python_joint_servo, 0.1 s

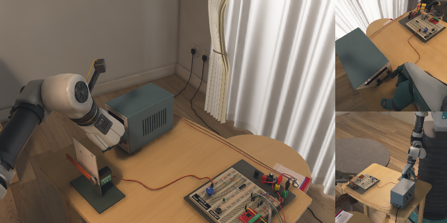R joints -9 6 114 -7 -79 109, 400 -283 78, 52 41 -75, 0 -88 -48, 39, tips 15 10 125, 15 84 125, 6 43 74, -10 40 66, -21 39 60. Torso joints 415. Camera -202 -582 594, 81 18 -56, 23 -97 1
arm.servo_j([-0.165, 0.097, 1.986, -0.130, -1.384, 1.910])
arm.gripper.move(0.039)
arm.move_thumb(0.015, 0.010, 0.125)
arm.move_index(0.015, 0.084, 0.125)
arm.move_middle(0.006, 0.043, 0.074)
arm.move_ring(-0.010, 0.040, 0.066)
arm.move_little(-0.021, 0.039, 0.060)
torso.move(0.415)

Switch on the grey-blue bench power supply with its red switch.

arm.servo_j([-0.148, 0.100, 1.942, -0.128, -1.355, 1.916])
arm.move_thumb(0.015, 0.009, 0.125)
arm.move_ring(-0.010, 0.041, 0.066)
